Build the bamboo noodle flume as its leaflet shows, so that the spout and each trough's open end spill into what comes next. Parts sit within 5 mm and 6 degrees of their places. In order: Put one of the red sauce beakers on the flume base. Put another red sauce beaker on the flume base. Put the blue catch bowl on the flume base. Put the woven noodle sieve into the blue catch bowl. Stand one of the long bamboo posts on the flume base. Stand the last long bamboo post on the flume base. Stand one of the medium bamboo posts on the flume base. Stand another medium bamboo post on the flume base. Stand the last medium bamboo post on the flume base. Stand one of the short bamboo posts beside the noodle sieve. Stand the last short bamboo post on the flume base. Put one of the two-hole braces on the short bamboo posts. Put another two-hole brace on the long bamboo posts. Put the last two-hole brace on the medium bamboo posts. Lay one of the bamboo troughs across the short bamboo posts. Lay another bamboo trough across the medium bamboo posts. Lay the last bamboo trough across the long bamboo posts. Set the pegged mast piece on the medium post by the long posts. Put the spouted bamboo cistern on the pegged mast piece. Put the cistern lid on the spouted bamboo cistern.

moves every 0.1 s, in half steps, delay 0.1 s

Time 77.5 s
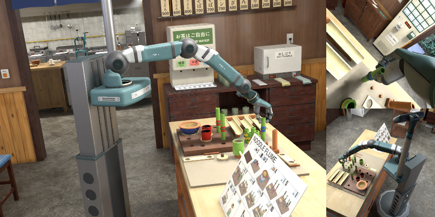C515 R625644695500600500598500520017t515531624i524562625m507564625e528538672

R460434535499492502500t501508498m500496499
R442446551499490502500t501509498i499495499
R431462563500488500500t501510497i499495498m500495498
R425476571500486500500
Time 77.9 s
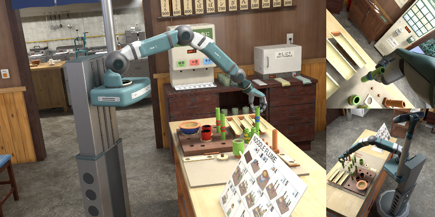C515 R617631702500600500597500524017t516532624i524562626m507564625e524522675

R421488573499484502500
R421496573500484503500
R421500573500484503500
R419504574499484502500
